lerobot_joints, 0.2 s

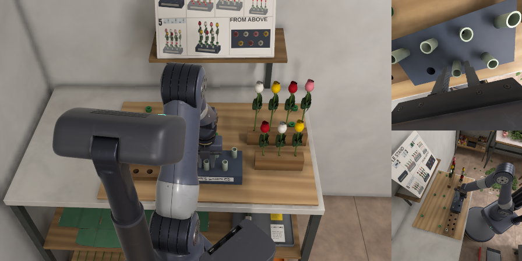R joints 54 36 105 0 38 -9, 283 -304 890, 0 0 -100, -71 -71 0, 34. Torso joints 529. Base. Camera -423 293 2014, 54 -43 -72, -66 -75 -5
{"j1.pos": 53.9, "j2.pos": 36.2, "j3.pos": 105.3, "j4.pos": 0.2, "j5.pos": 38.5, "j6.pos": -9.1, "grip.pos": 31, "t1.pos": 528.8, "forward.pos": 0.0, "left.pos": 0.0, "turn_left.pos": 0.0}

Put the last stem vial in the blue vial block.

{"j1.pos": 53.9, "j2.pos": 35.3, "j3.pos": 105.1, "j4.pos": 0.2, "j5.pos": 39.5, "j6.pos": -9.1, "grip.pos": 31, "t1.pos": 528.8, "forward.pos": 0.0, "left.pos": 0.0, "turn_left.pos": 0.0}
